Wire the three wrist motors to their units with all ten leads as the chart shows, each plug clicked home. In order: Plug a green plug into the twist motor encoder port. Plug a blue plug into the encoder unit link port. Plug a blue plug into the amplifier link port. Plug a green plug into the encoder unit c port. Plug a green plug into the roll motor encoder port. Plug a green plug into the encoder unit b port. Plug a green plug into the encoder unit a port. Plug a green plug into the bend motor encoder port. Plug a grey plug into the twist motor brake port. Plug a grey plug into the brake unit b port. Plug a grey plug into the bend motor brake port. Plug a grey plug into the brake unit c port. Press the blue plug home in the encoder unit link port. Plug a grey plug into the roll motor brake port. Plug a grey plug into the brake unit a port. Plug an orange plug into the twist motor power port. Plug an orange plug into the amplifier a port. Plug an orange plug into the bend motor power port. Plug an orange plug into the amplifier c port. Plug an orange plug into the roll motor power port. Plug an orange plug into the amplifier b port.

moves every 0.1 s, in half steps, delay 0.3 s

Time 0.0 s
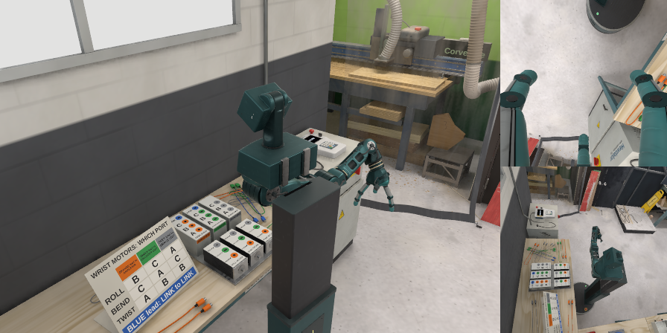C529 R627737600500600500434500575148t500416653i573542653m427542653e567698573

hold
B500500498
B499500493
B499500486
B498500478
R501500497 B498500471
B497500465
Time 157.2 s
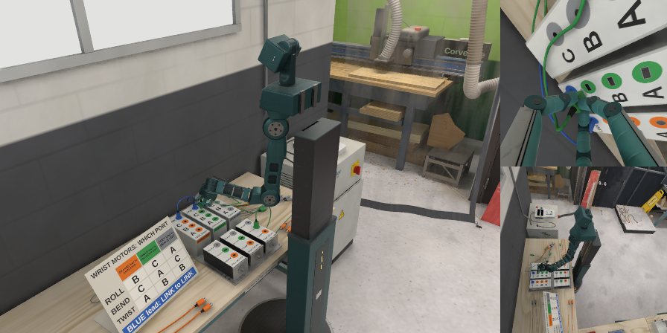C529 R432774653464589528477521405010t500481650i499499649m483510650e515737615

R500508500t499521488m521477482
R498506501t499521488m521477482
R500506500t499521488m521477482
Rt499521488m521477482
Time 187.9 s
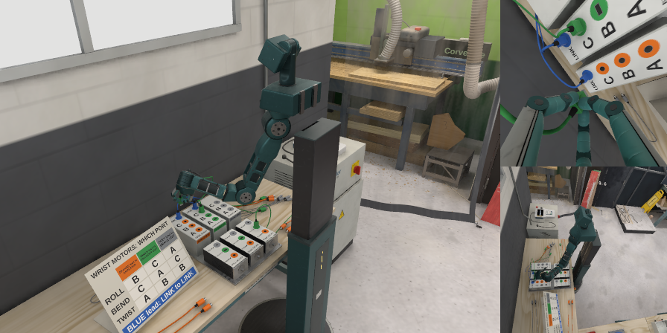C529 R411755633467590530475522406009t500483652i500500649m482510651e486729609

Rt500516492i487493489m520489489
hold
hold
Rt500515493i489494492m518489491
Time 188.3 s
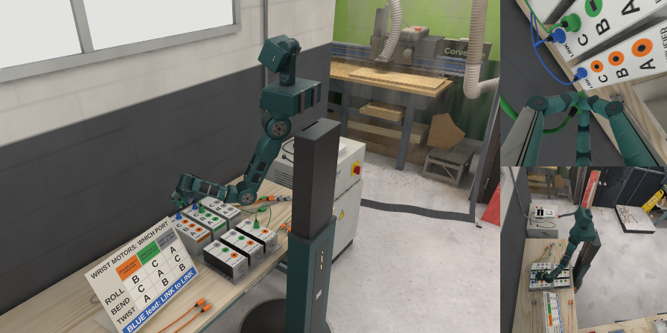C529 R411756630466590529477523405009t500483651i500500649m482510651e487730608

B499500500
B498500500
B497500500
B496500500
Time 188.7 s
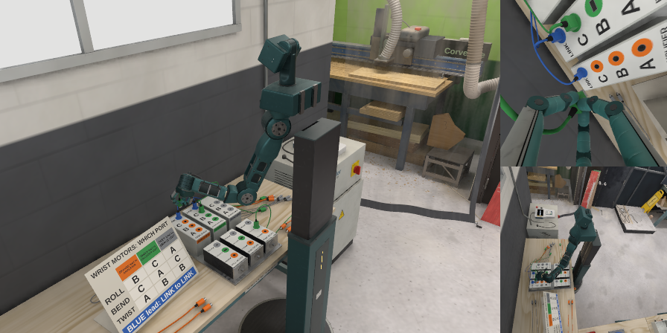C529 R411756630466590529477522405010t500482652i499499647m482511651e487730608

B495500500
B494500500
B494500500
B493500500
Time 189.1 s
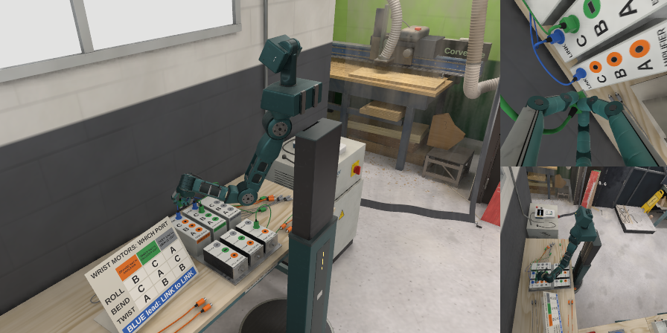C529 R412756629466590529477522405011t500482652i498499648m482511651e488730607

B492500500
B490500500
B490500500
B489500500
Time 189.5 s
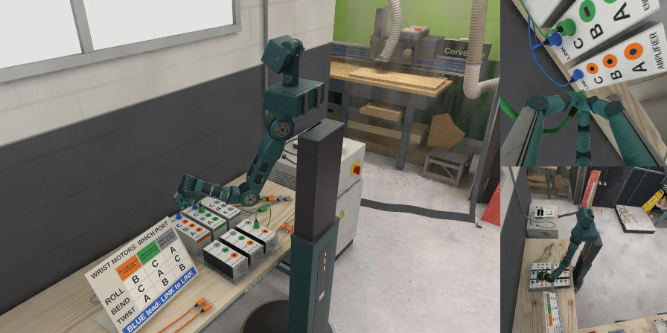C529 R414756628466590529477522405011t500482652i498499648m482511651e490730606

B488500500
B487500500
B487500500
B487500500
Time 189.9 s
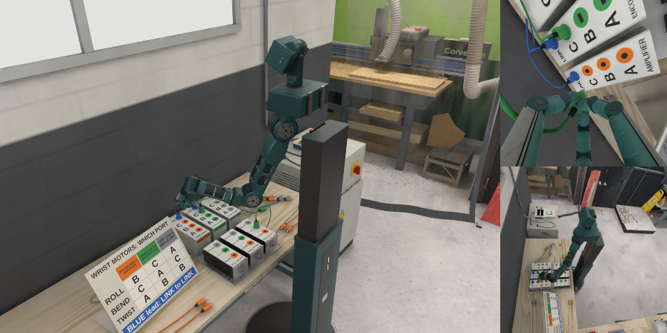C529 R418756625466590529477522405011t500482652i498499648m482511651e494730603

B486500500
B485500500
B485500500
B484500500
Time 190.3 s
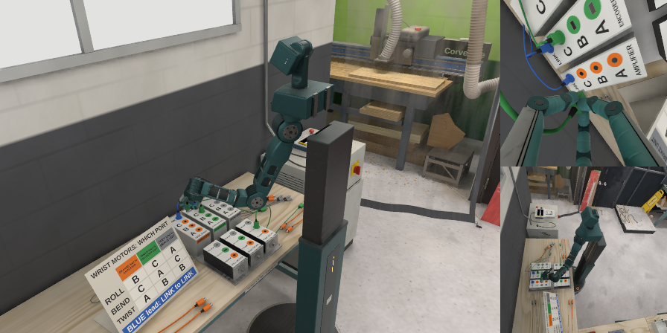C529 R422756621466590529477522405011t500482652i498499648m482511651e498730600

B484500500
B483500500
B483500500
B483500500
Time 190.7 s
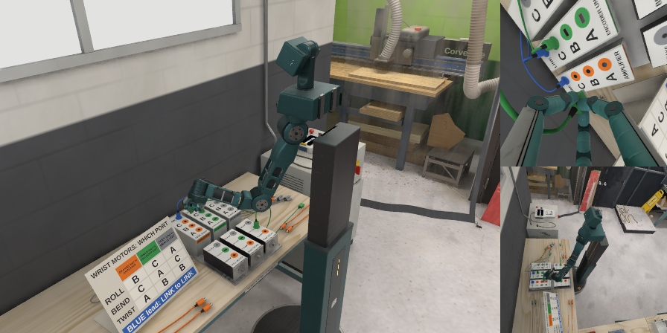C529 R427756617466590529477522405011t500482652i498499648m482511651e503730596

B483500500
B482500500
B482500500
B482500500
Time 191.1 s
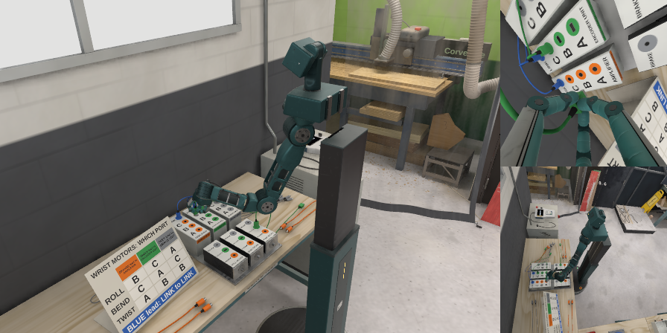C529 R433755613466590529477522405011t500482652i498499648m482511651e509730591

B482500500
B482500500
B483500500
B483500500
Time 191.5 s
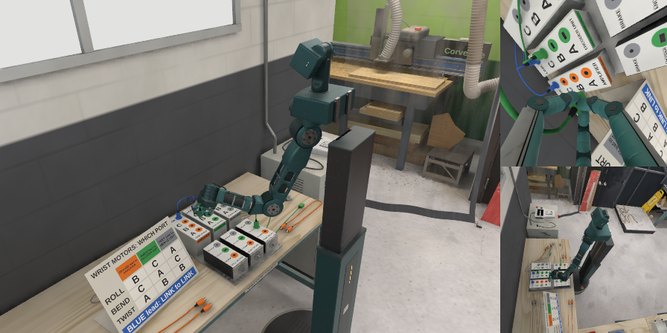C529 R439756608466590529477522405011t500482652i498499648m482511651e515730586

B482500500
B482500500
B483500500
B484500500
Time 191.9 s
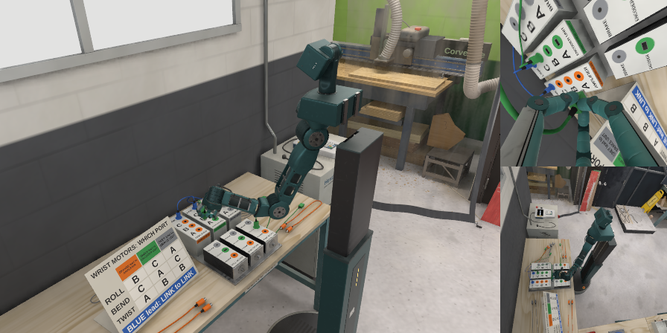C529 R445756603466590529477522405011t500482652i498499648m482511651e520730582

B484500500
B484500500
B485500500
B486500500
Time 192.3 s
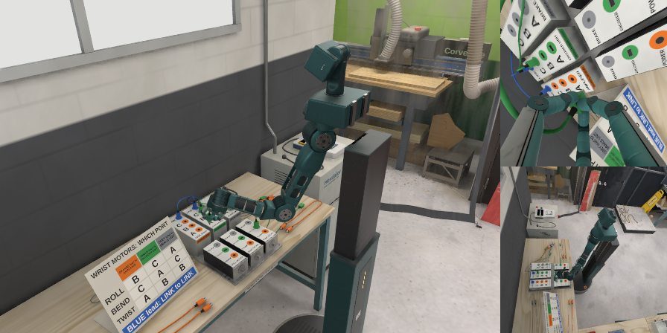C529 R450755599466590529477522405011t500482652i498499648m482511651e526730577

B486500500
B486500500
B487500500
B488500500
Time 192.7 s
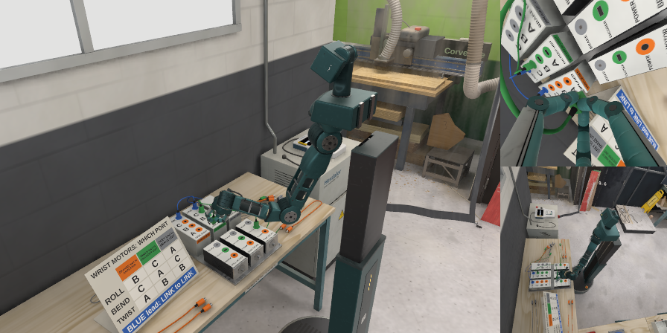C529 R455755595466590529477522405011t500482652i498499648m482511652e531730573

B488500500
B489500500
B490500500
B491500500
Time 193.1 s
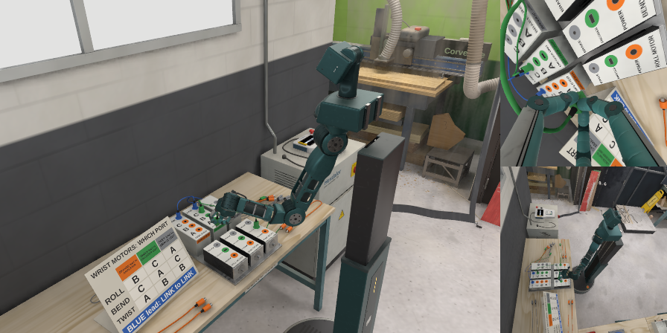C529 R460755592466590529477522405011t500482652i498499648m482511652e535730570

B492500500
B493500500
B494500500
B494500500
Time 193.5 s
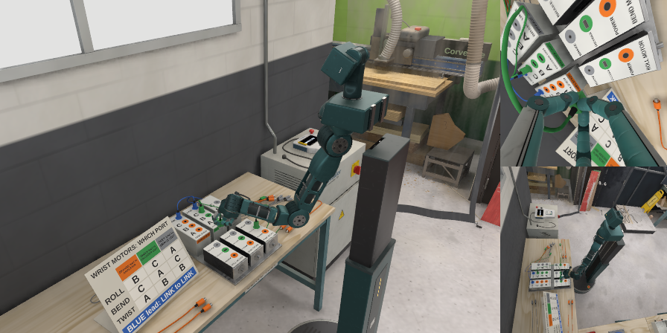C529 R463755589466590529477522405011t500482652i498499648m482511652e539730567

B495500500
B496500500
B497500500
hold
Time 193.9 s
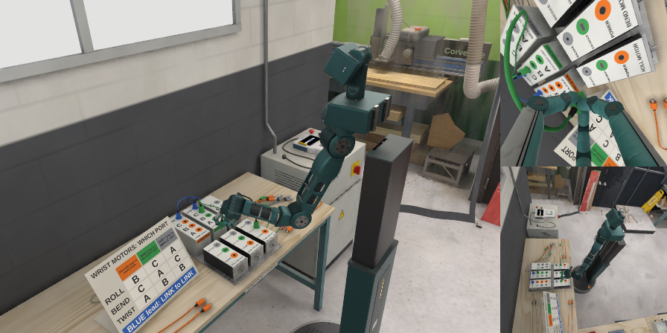C529 R465756587466590529477522405011t500482652i498499648m482511652e541730565

hold
hold
R503518501
R504536500499500498500
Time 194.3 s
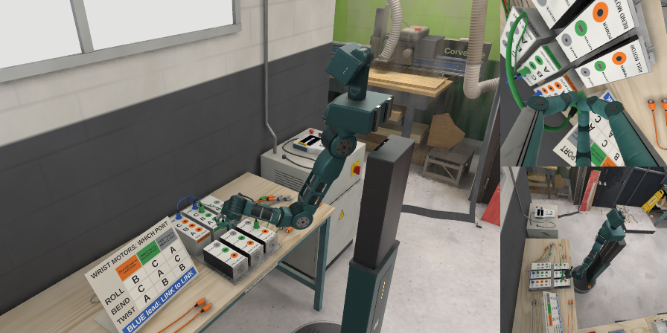C529 R466755587466590529477522405011t500482652i498499648m482511652e542730565

R502544499
R500542500
R500542500499498498500
R500542500
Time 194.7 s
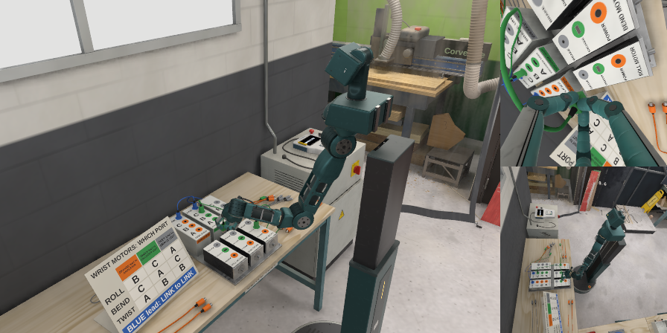C529 R466760587467590529477522405011t500482652i498499648m482511652e543730565

R500540500
R503542501
R502542499497500499500
R500540500
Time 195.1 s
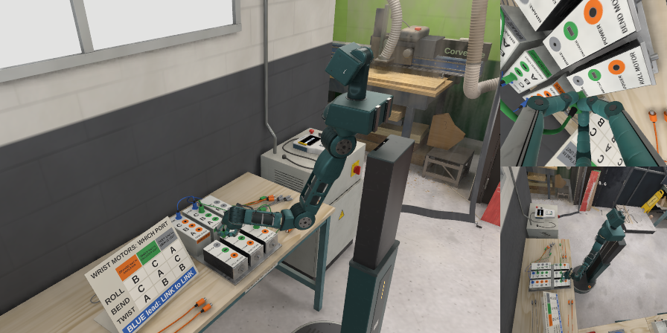C529 R466769587468590528478522405011t500482652i498499647m482511652e545731565

R498532501
R501524502
R503520501
R502518499
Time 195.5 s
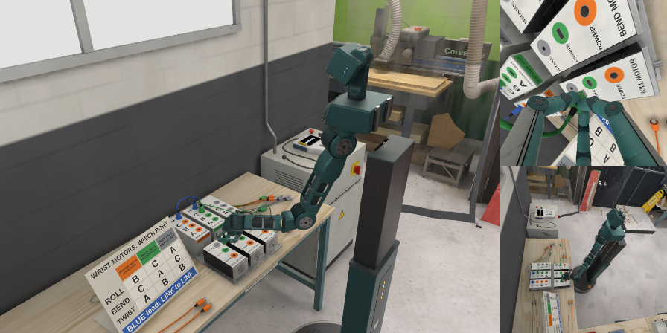C529 R466778587468591527478521405011t500482652i498499647m482511652e545731565

R500514500
R500508500
R500506500
R502508499
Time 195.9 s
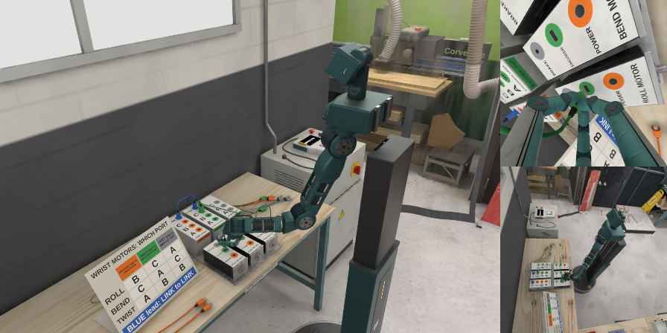C529 R466782587468591527478521405011t500482652i498499647m482511652e546731566

hold
hold
hold
hold
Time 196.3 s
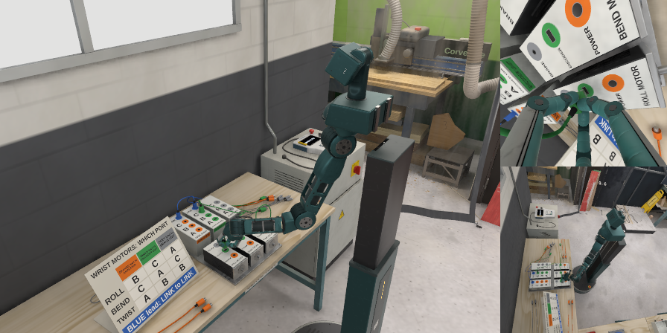C529 R466784587468591527478521405011t500482652i498499647m482511652e546731566

R500502500
hold
R502502499
R502502499
hold
R500502500
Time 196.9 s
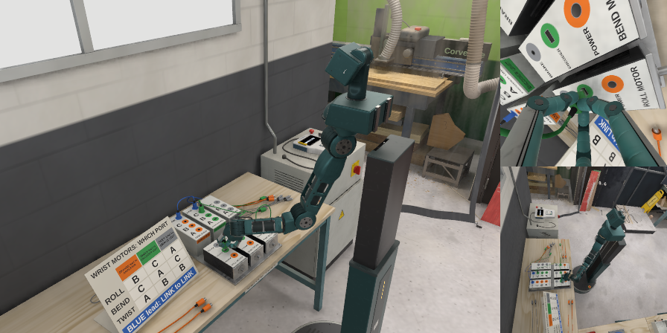C529 R466784587468591527478521405011t500482652i498499647m482511652e546731566

R501504502
hold
R500502500
R500502500
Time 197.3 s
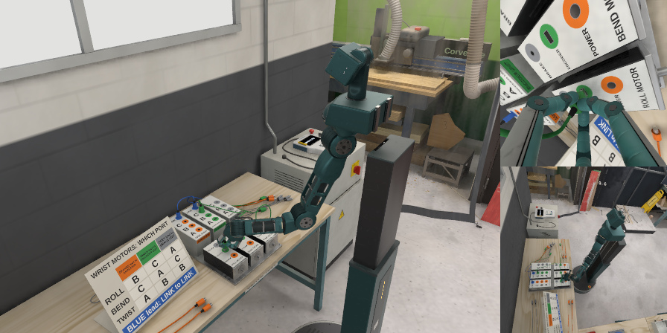C529 R467785587468591527478521405011t500482652i498499647m482511652e546731566

R500504500
R500504500
R500504500
R500506500t500518491i488493490m522487488
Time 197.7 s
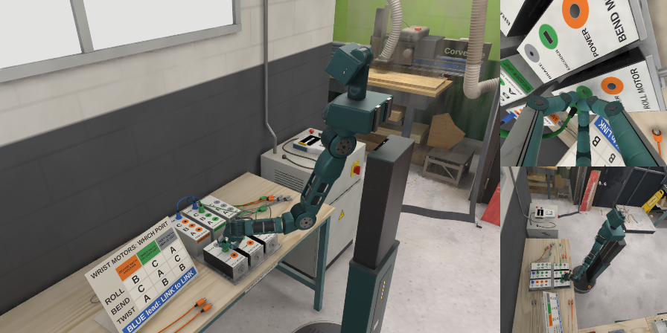C529 R467785587468591527478521405011t500482652i498499647m482511652e546731566

Rt500520490i486492488m524486486
R500504500t500522488i483490485m526485483
hold
hold
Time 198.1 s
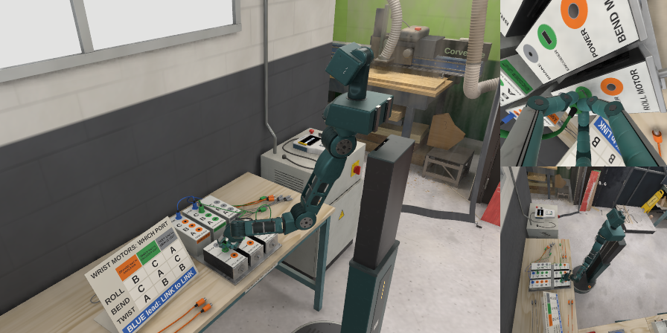C529 R467786587468591527478521405011t500482652i498499647m482510651e546731566

hold
R500504500
R500506500
R498508501
R498508501
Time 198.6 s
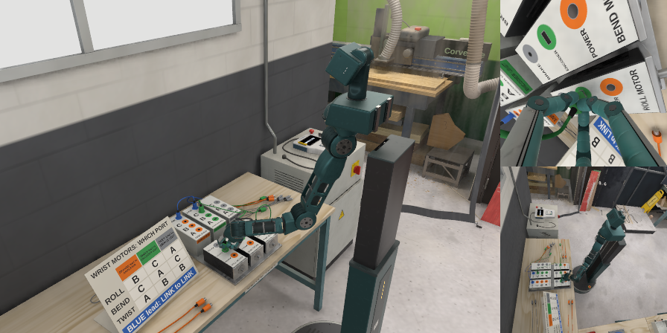C529 R467786587468591527478521405011t500483652i498499647m482510651e546731566

hold
R498508501
hold
R499510503
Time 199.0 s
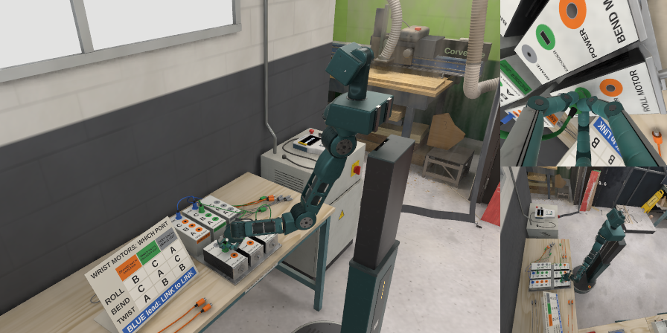C529 R467787587468591528478521405011t500482652i498499647m482510651e546731565

Ri484491486
R499512503
R499512503
R499514503
hold
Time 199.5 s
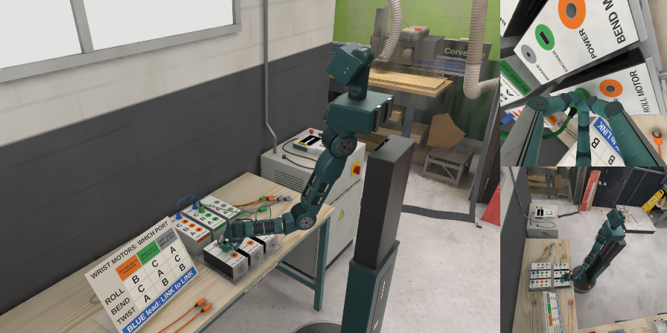C529 R467787587468591528478521405011t500482652i498499647m482510651e546731565

R499512503
hold
R498512501
hold
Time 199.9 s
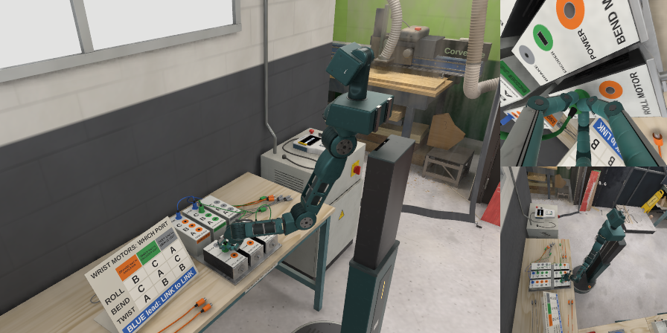C529 R467788587468591528478521405011t500482652i498499647m482510651e546731565

R499514503
hold
hold
R499510503
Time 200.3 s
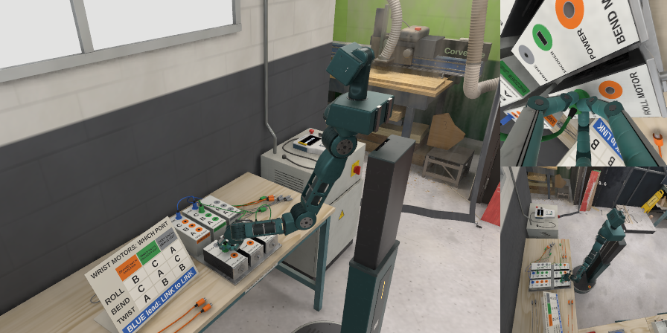C529 R467788587468590528478521405011t500483652i498499647m482510651e545731565

R499508503
R499506503
R501502502
R501500502
R501498502
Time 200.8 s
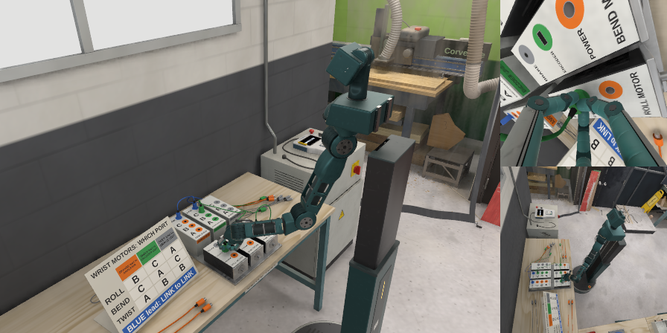C529 R467788587468590528478521405011t500483652i498499647m482510651e545731565

R501496502
Rt500516492i491495493m520488489
R500494500m520488489
Rt500519490i488493490m522486486
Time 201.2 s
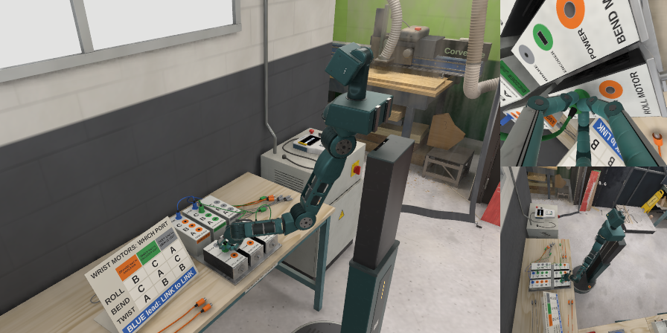C529 R467788587468591527478521405011t500483652i498499647m482510651e546731565

R500492500t500521489i486492488m525485484
Rt500522488i485491487m526484483
R502500499500500500500m526484483
Rm526484483
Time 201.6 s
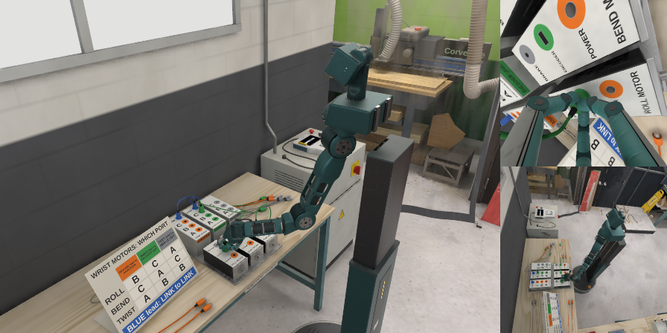C529 R466788587469591527478521405011t500482652i498499647m482511652e545731566

hold
hold
hold
hold
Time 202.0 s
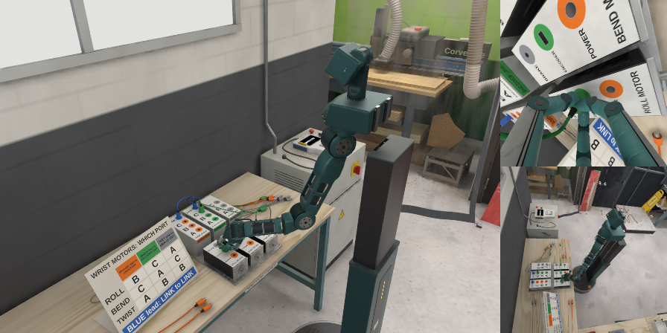C529 R467788587469591527479521405011t500483652i497499647m482511652e545731566

Rt500518490i488493490m522487487
Rt500507497i495497497m509495496
Rt500499500i501500500m499500500
Rt500499500i501501500
Rt500499500i502501500m499501500
Rt500498500i502501500m499501500
Rt500495500i506504501m496502500
